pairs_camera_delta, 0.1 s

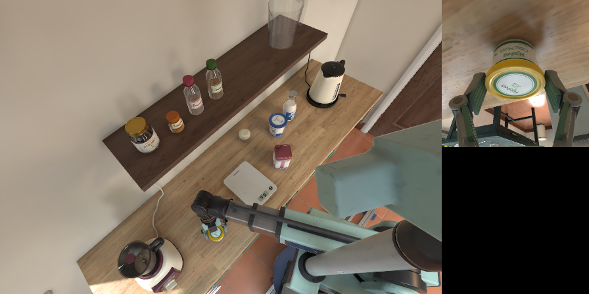R -22 373 966, 20 73 65, 94 -33 8, 71. Base. Camera 1060, -10 -51 -85

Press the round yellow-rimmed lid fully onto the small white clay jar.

position x=+1 y=+6 z=+8 rotation rx=+0.0 ry=-0.1 rz=+0.0 grip=-15 | base forward=+0 left=+0 turn_left=+0.0
